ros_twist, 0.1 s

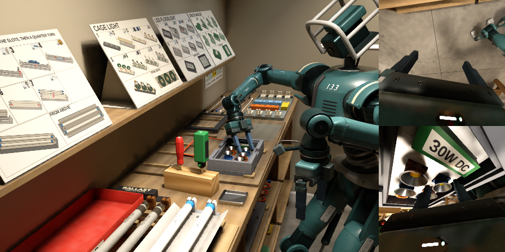R 338 -229 62, -17 48 -86, -94 -35 -1, 55. L 406 517 183, -1 0 -100, -75 -66 0, 110. Base. Camera 854 1396 675, -16 -94 -29, -98 18 -2

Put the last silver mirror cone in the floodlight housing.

right_twist: {linear: {x: -0.001, y: 0.000, z: 0.054}, angular: {x: 0.00, y: 0.00, z: 0.00}}
right_gripper: {position: 0.055}
left_twist: {linear: {x: 0.000, y: 0.000, z: 0.000}, angular: {x: 0.00, y: 0.00, z: 0.00}}
left_gripper: {position: 0.110}
cmd_vel: {linear: {x: 0.000, y: 0.000}, angular: {z: 0.00}}
